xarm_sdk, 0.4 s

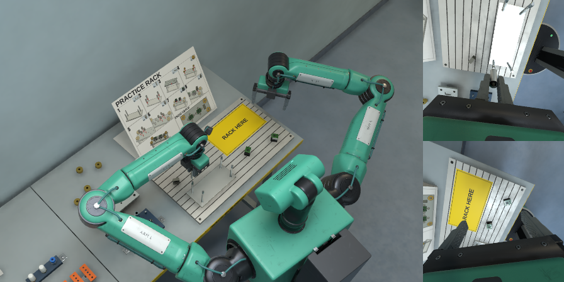R 513 -326 193, 0 0 -100, -76 -65 -1, 110. L 443 79 166, 0 0 -100, -98 -17 0, 16. Base. Camera -268 593 1616, 44 -36 -82, -59 -81 4
right.set_servo_cartesian([512.8, -326.5, 193.3, -179.6, 0.0, -49.8])
right.set_gripper_position(850)
left.set_servo_cartesian([443.0, 78.5, 166.5, 179.8, -0.2, -80.0])
left.set_gripper_position(120)
base.move(0.0, 0.0, 0.0)

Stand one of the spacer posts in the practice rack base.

right.set_servo_cartesian([512.9, -326.8, 193.2, -179.6, 0.0, -49.8])
left.set_servo_cartesian([442.6, 81.3, 147.7, 179.8, -0.3, -80.1])
left.set_gripper_position(95)
base.move(-0.2, -0.2, 0.0)
